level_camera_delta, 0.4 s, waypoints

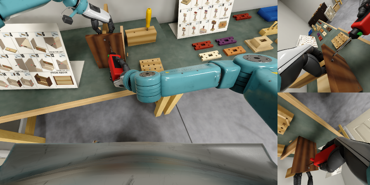R -84 376 325, -34 5 94, -53 82 -23, 34, tips 3 23 122, 22 69 125, 6 75 126. L -153 373 498, -2 100 8, -95 0 -30, 11, tips 7 -32 123, 22 -56 124, 6 -59 126. Base. Head 0 62. Camera 1364, 0 88 47, 100 0 0

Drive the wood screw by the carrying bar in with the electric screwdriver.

R501499492500501500485t509534489i498478492m499486495 L501499501500500500489t512465484i497519490m499514493 B500500500
